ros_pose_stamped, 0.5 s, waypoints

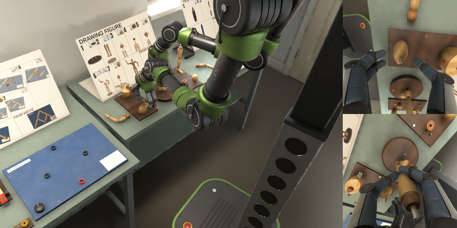R 539 -108 121, -9 -10 -99, -85 -51 13, 1, tips 0 -10 143, 12 6 143, -12 12 145. L 520 30 60, -1 0 -100, 98 -18 -1, 58, tips 0 38 145, 12 -37 147, -12 -37 147. Base. Camera -132 820 990, 39 -60 -70, -81 -59 6
right_pose: {position: {x: 0.5394, y: -0.1085, z: 0.1210}, orientation: {x: 0.869, y: -0.490, z: -0.016, w: 0.068}}
right_gripper: {position: 0.0014}
right_thumb: {thumb_x: 0.0000, thumb_y: -0.0096, thumb_z: 0.1426}
right_index: {index_x: 0.0115, index_y: 0.0057, index_z: 0.1435}
right_middle: {middle_x: -0.0115, middle_y: 0.0122, middle_z: 0.1453}
left_pose: {position: {x: 0.5198, y: 0.0304, z: 0.0604}, orientation: {x: -0.768, y: -0.640, z: 0.004, w: 0.002}}
left_gripper: {position: 0.0583}
left_thumb: {thumb_x: 0.0000, thumb_y: 0.0383, thumb_z: 0.1451}
left_index: {index_x: 0.0115, index_y: -0.0371, index_z: 0.1467}
left_middle: {middle_x: -0.0115, middle_y: -0.0371, middle_z: 0.1467}
base: {forward: 0.0000, left: 0.0000, turn_left: 0.000}

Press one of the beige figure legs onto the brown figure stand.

right_pose: {position: {x: 0.5388, y: -0.1094, z: 0.1119}, orientation: {x: 0.876, y: -0.477, z: -0.014, w: 0.067}}
right_gripper: {position: 0.0000}
right_thumb: {thumb_x: 0.0000, thumb_y: -0.0012, thumb_z: 0.1388}
right_index: {index_x: 0.0115, index_y: 0.0040, index_z: 0.1425}
right_middle: {middle_x: -0.0115, middle_y: -0.0034, middle_z: 0.1384}
left_pose: {position: {x: 0.5197, y: 0.0303, z: 0.0605}, orientation: {x: -0.768, y: -0.640, z: 0.003, w: 0.002}}
left_gripper: {position: 0.0589}
left_thumb: {thumb_x: 0.0000, thumb_y: 0.0384, thumb_z: 0.1449}
left_index: {index_x: 0.0115, index_y: -0.0380, index_z: 0.1464}
left_middle: {middle_x: -0.0115, middle_y: -0.0380, middle_z: 0.1464}
base: {forward: 0.0001, left: 0.0001, turn_left: 0.000}
